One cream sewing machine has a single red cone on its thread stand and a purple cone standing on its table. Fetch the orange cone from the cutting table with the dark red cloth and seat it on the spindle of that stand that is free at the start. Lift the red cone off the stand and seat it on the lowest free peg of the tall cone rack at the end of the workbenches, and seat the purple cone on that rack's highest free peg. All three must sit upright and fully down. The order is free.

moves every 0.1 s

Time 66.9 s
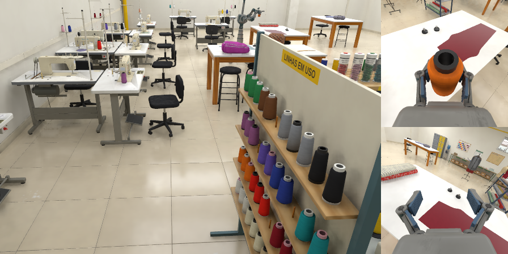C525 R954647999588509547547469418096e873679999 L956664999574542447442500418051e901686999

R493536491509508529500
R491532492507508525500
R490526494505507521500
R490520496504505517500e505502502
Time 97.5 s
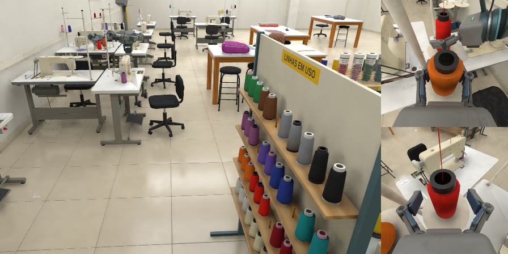C525 R191689999571542444438500421091e160684999 L195684999478542412403500525057e285681999

R501499503500500501460
R502499503500500501460
R503498504500500500460
R501499504500500500460
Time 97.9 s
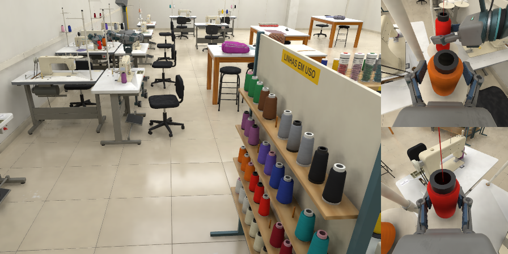C525 R191689999571542444438500421048e160684999 L195683999478542412403500525078e284681999

R501497503500501500490 L502498502
R501490503500502500490 L503498507
R501481503500503500490 L504496514
R502470504500505500500 L506491522
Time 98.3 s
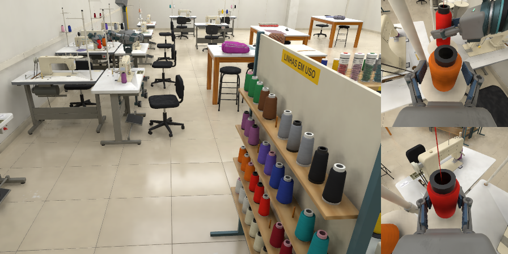C525 R191682999569542441435500424048e159681999 L197682999477542412403500525078e286681999

R501462504500507500500 L509486528
R498455506499509500500 L513483533501499500500
R493454509499509500500 L519482534501500500500e513492498
R480465519e480488513 L528482531500502500500e525494496
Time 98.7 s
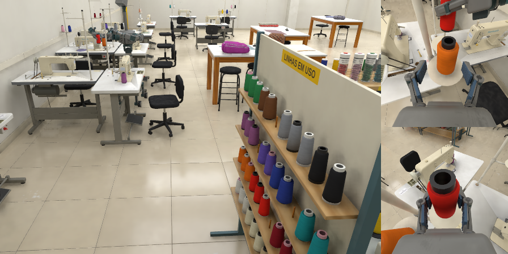C525 R188666999562542434427500432048e156676999 L202677999476542412403500526078e290679999

R468477528500502500500 L537485526500504500500e532496496
R461483534 L542487519501505500500
R461487536 L545491513501506500500
R465489538 L548493509501507500500
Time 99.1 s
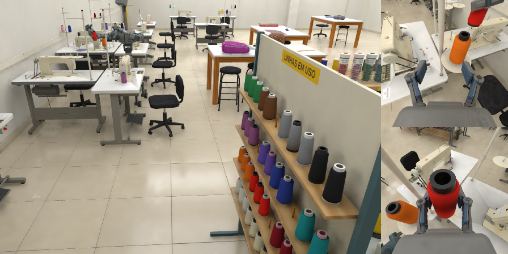C525 R170659999561542432426499433048e136676999 L223672999468542415406499535078e313680999

R472488541 L549493508501506500500
R481488547500504500500 L550493509500506499500e551507507
R489488552500508500500 L549492509500506499500e552504511
R499490554500510500500 L549491509501506500500
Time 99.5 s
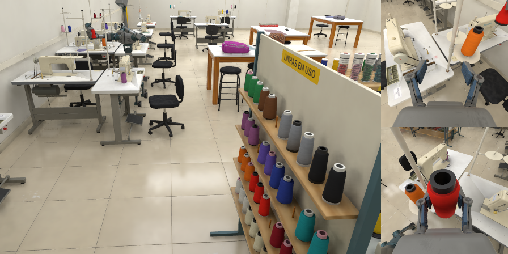C525 R164655999554542427420499440048e123679999 L240669999461542418410500543078e330682999

R506490553500510499500 L549492509501506500500
R510492552501509500500 L549494509501506500500
R511492552501509500500 L549493508500506500500
R511492552501510500500 L548493508500506500500
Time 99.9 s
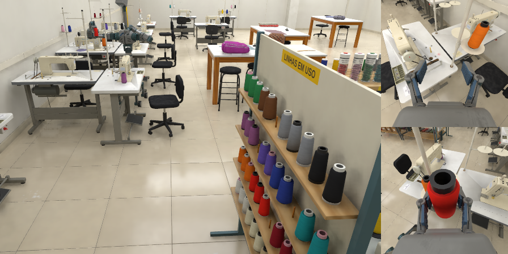C525 R168653999542541419412500453048e113679999 L261667999454542422414500551078e351685999

R510491551501510500500 L545493508500506500500
R509492546500508500500 L540493508501506500500
R508493539500507500500 L534494506501505500500
R506495530501506500500 L527495504500503500500
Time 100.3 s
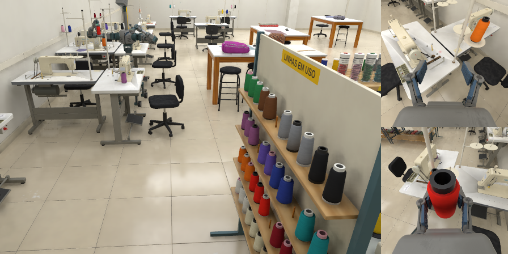C525 R171650999532541415406500465048e109678999 L277665999448543426418499557078e368688999

R505496522501504500500 L520497503500502500500
R503497512e499497505 L511497502
Le503498503
R500498501
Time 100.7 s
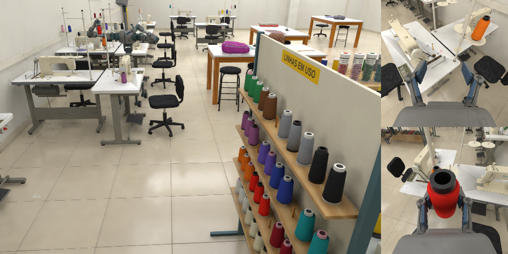C525 R172650999530542414406500467048e109677999 L281664999447543427419499558078e372689999

hold
hold
hold
L501499502
R500498500 L501500501
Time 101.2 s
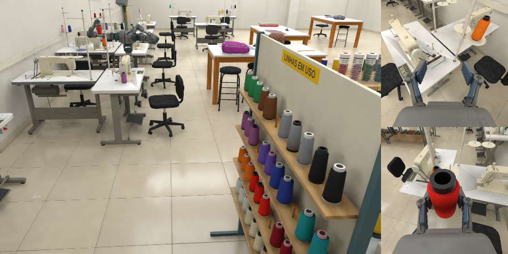C525 R172650999530542414406500467048e109677999 L280664999447543427419500558078e372688999

hold
R501498501
hold
hold
B500502499
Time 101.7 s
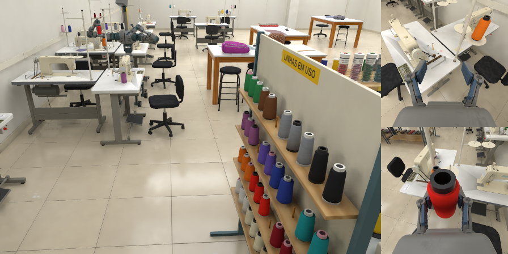C525 R172650999530542414406500467048e109677999 L281664999447543427419500558078e372688999

B499507497
B499515495
R505497502500500501500 B499523492
B499531489
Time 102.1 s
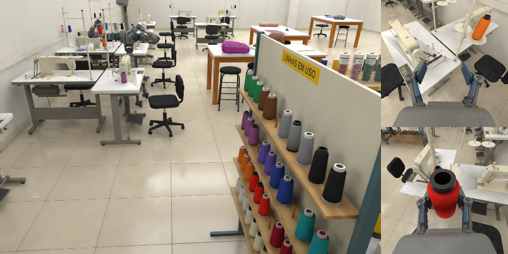C525 R176650999528542414405500469048e114676999 L284664999446543428420500560078e377688999

R508497500 B498538486
L506499501 B498545483
B498550481
B498555479
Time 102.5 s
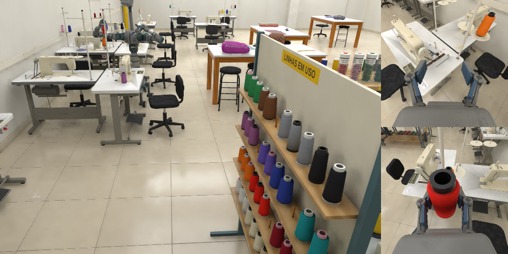C525 R194650999523542412403499475048e138676999 L301664999442543431424499564078e398689999

B498559478
B498564476
B497567475
B497570474
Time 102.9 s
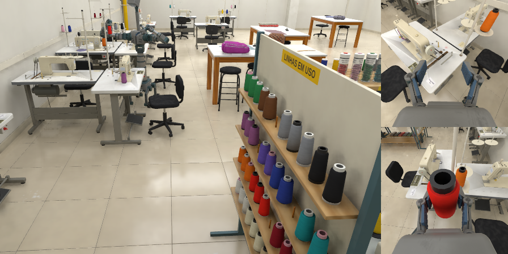C525 R211650999517542411402500481048e158676999 L317664999437543435428500569078e414688999

B498572474
B498573473
B497573473
B497572473
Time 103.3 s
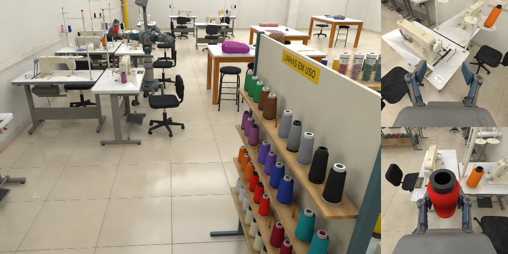C525 R235650999510542410401499489048e188677999 L338664999432543440434499575078e436688999

B498570474
B498568475
B498565476
B498561477
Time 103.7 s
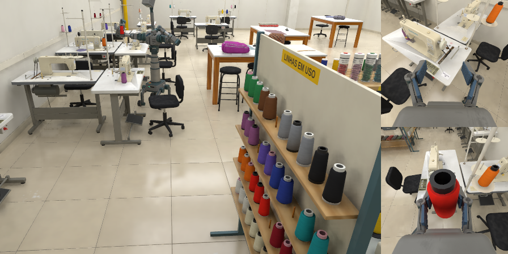C525 R256650999503542409400499496048e217677999 L356664999428543446440499580078e456688999

B498556479
B498551481
B498544483
B498538486
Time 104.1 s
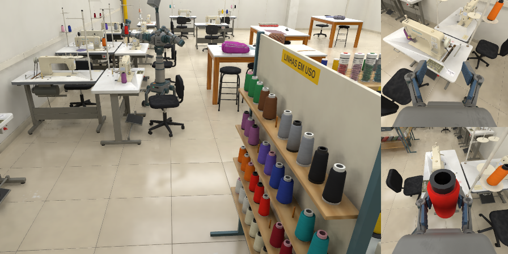C525 R271649999498542409400499502048e239677999 L369665999425543450444499583078e471688999

B498531489
B499524491
B500516494
B500509497
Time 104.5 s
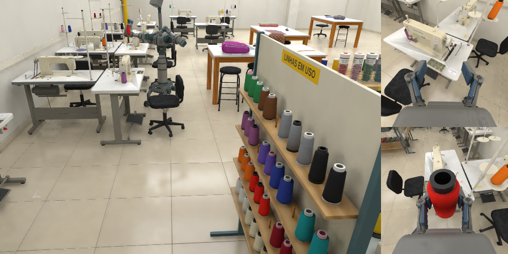C525 R278650999496542409400499504048e249677999 L374664999424543451446499584078e477688999

B500504499
B500505498
B500509497
B499515496
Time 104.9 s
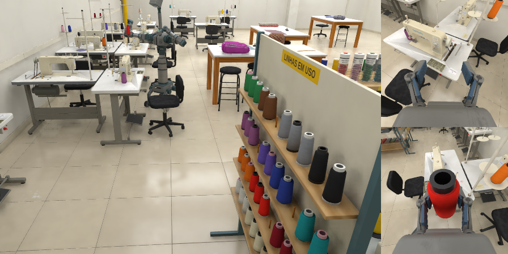C525 R277650999496542409400500505048e252677999 L374664999424543452446500584078e479688999

B499521495
B500527493
B500532491
B500536490
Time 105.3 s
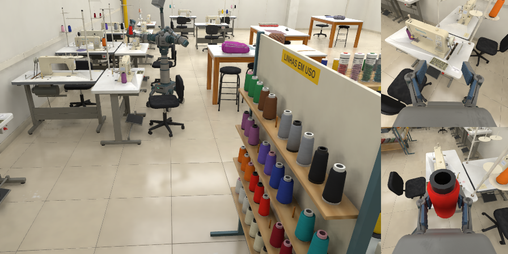C525 R288650999494542409400500507048e262676999 L383664999423543454448500586078e488689999

B500540489
B500544487
B500548486
B501553485
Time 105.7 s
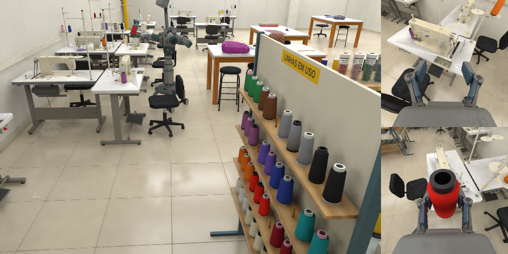C525 R302650999490542410401500511048e280676999 L395664999421543457452500588078e500688999

B501557485
B500560484
B500563482
B501567481
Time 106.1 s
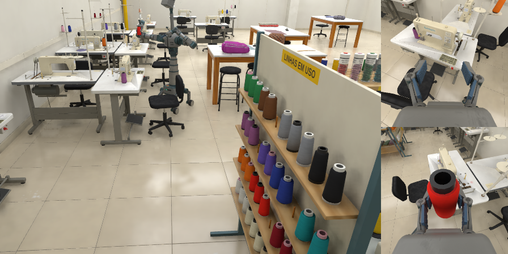C525 R321650999485542410401500516048e303676999 L411664999419543461456500590078e515688999

B501569481
B500571481
B500572480
B501574479
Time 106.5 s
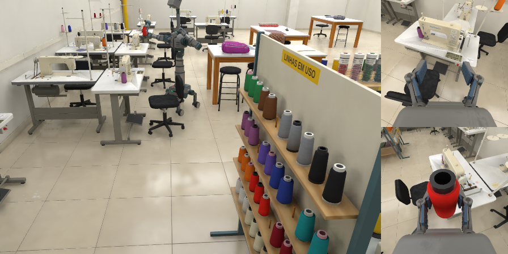C525 R343650999480542411402499522048e331677999 L429664999417543466462500592078e533688999

B501575479
B501576479
B501576479
B500576479
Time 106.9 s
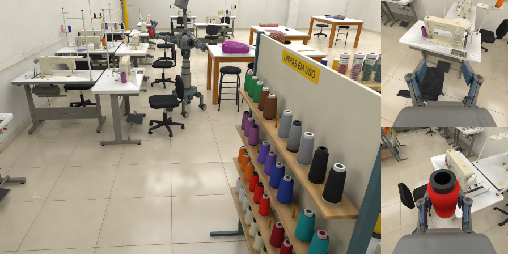C525 R365650999474542413404500528048e360677999 L447664999415543471468500595078e550688999

B500575479
B501574480
B501573480
B501571480
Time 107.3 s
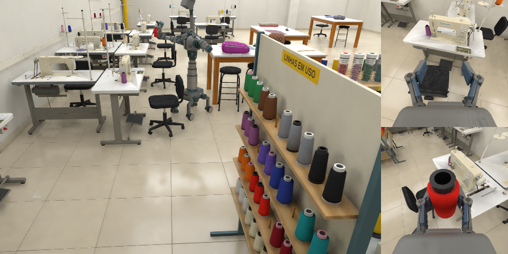C525 R386650999469542415406500534048e387677999 L463664999413543476473499596078e565688999

B501569481
B500567482
B500565482
B500561483
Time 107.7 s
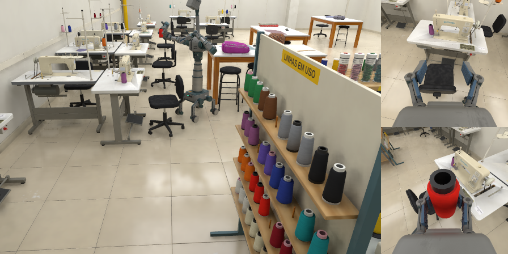C525 R404650999464542416408499539048e412677999 L477664999412543481479499598078e578688999

B500558484
B500554485
B501551486
B501546487
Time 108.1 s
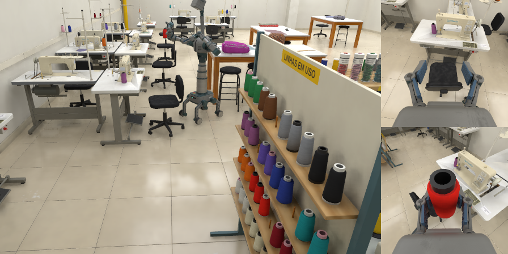C525 R418650999461542418410499543048e431677999 L487664999411543485483499599078e588688999

B500542488
B500537490
B500533491
B500528492
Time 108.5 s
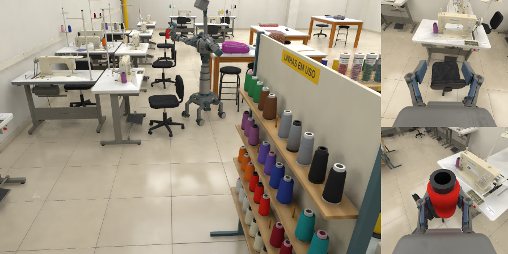C525 R427650999458542419411499546048e444677999 L493664999410543488486499599078e593688999

B500522494
B500517495
B500512497
B500507498
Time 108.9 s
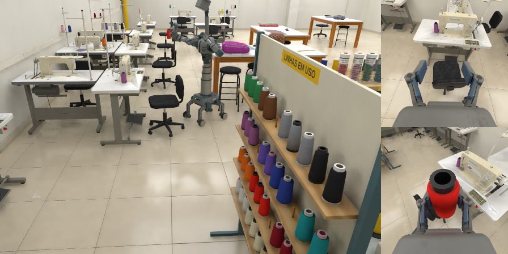C525 R431650999457542420412499547048e450677999 L496664999410543489487499599078e596688999

hold
B500503497
B500508493
B500514489
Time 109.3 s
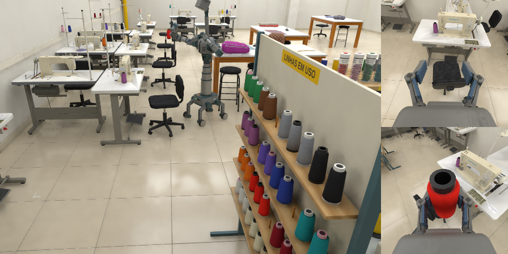C525 R430650999456542420412500548048e452677999 L495664999410543490489500599078e596688999

B501519486
B501524483
B501528479
B501532475
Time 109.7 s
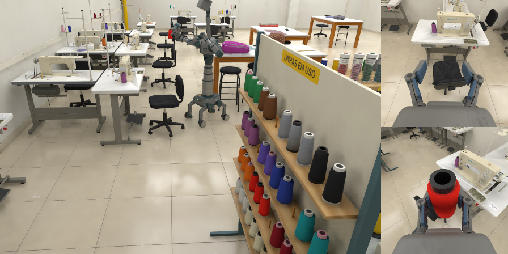C525 R437650999452542423415499553048e462676999 L496664999410543495494499600078e596689999

B502536471
B502540468
B503544465
B503548462
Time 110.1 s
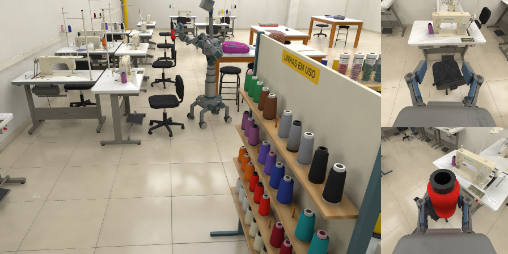C525 R445650999445542428421500561048e479676999 L494664999410543504504500600078e590688999

B503552459
B503555456
B504559454
B505562452
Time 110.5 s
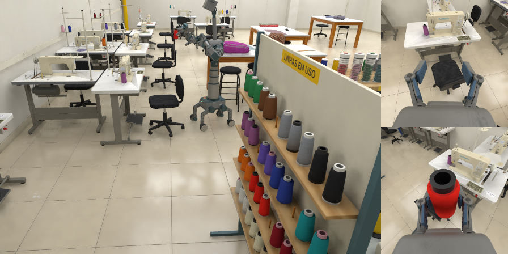C525 R456650999435542436429500571048e503676999 L492664999411543516517500598078e581688999

B505565449
B505567447
B505569446
B505571445
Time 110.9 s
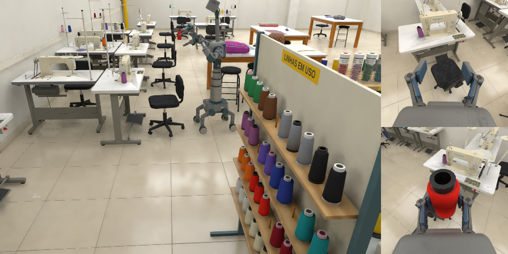C525 R468650999426542447442500581048e529677999 L488664999415543530533500594078e566688999

B505572443
B506573442
B506575441
B506576440
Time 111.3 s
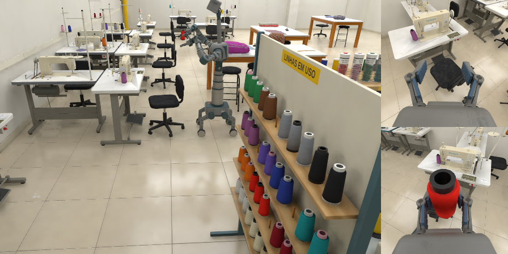C525 R479650999418542461457500590048e555677999 L480664999421543544549500587078e546688999

B506576440
B506576441
B506576441
B506575441
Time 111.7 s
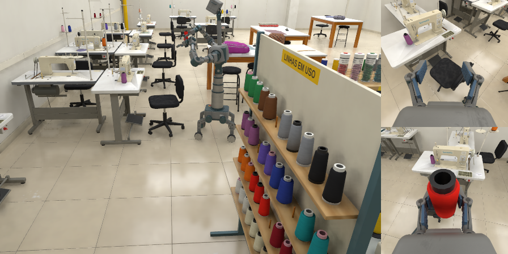C525 R489650999412542476473499596048e577677999 L471664999430543557563500577078e520688999

B506574441
B506573442
B506572444
B505570445
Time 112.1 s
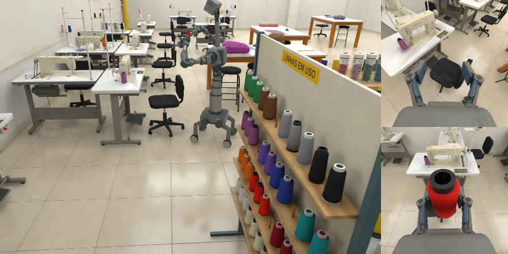C525 R497650999410542491490500600048e594677999 L460664999441543569576500565078e492688999

B505568446
B505566448
B505564451
B504560453
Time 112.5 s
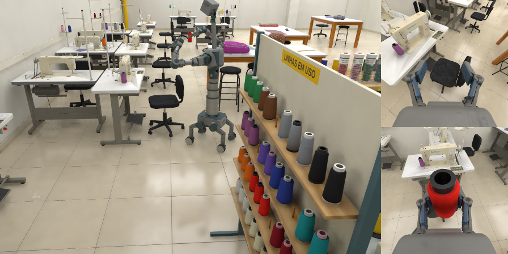C525 R501650999409542505505499600048e604677999 L449664999452543577585499553078e466688999

B504557455
B503554457
B503550460
B503546464
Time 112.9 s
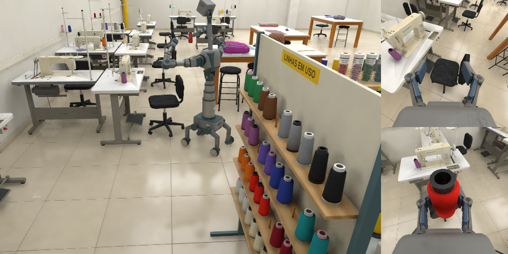C525 R503649999411542518519499598048e610677999 L439664999463543583591499541078e438688999

B503543467
B502539470
B501535473
B501530476
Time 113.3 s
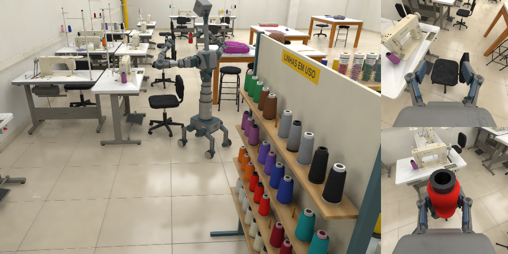C525 R504650999413542524526499596048e611677999 L433665999470543585594499534078e426688999

B501525480
B501520484
B501516487
B501512491
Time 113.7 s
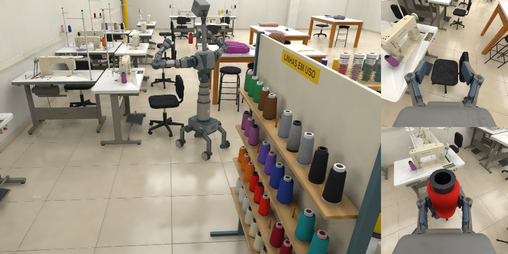C525 R504650999414542528531499595048e612677999 L429664999474543586596499529078e416688999

B500507495
B500503498
B501505498
B503511496
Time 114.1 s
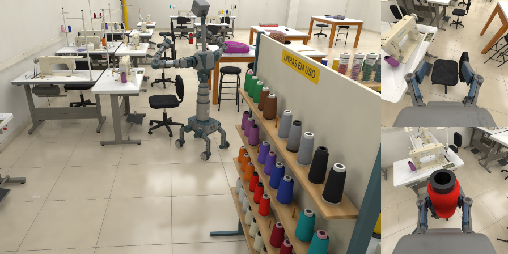C525 R504650999414542529532500595048e610677999 L429664999474543587596500528078e412688999

B505520494
B507527491
B509534489
B510540487
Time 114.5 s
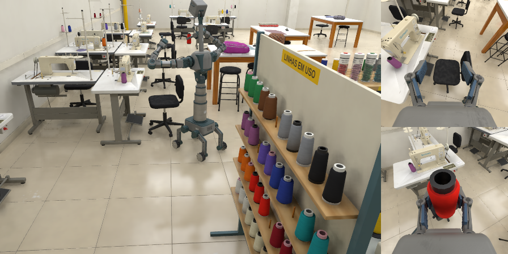C525 R497650999415542531534500594048e604676999 L419664999477543587597500526078e403689999

B512546484
B513551482
B515555481
B516559480
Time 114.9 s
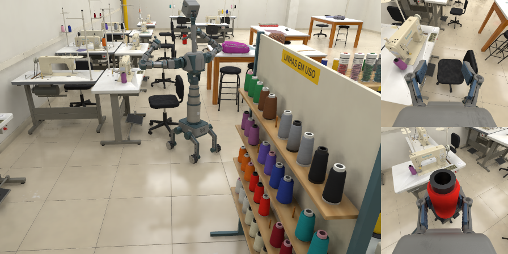C525 R483650999417542536539499592048e591676999 L402664999481543588598500521078e382689999

B517563478
B517567477
B518569477
B519570476
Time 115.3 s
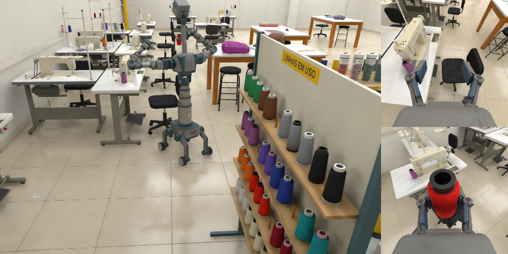C525 R466650999419542542546500589048e573676999 L379664999488543589599500514078e353688999

B519571476
B519571476
B519569476
B518567477
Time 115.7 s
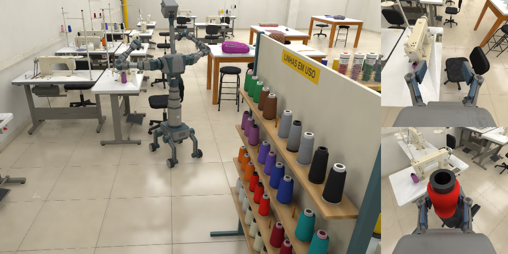C525 R446650999423542547552499585048e553677999 L355664999494543590600499507078e321688999

B517565478
B516562479
B515558480
B514554482
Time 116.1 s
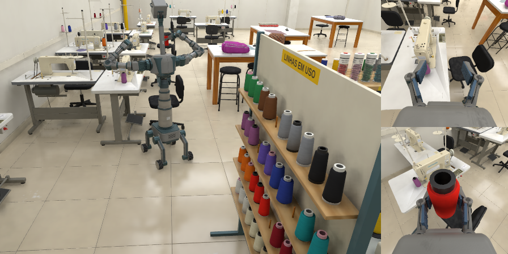C525 R429650999426542552557499582048e533677999 L334664999500543590600499500078e294688999

B513549484
B511543485
B510537487
B508530490
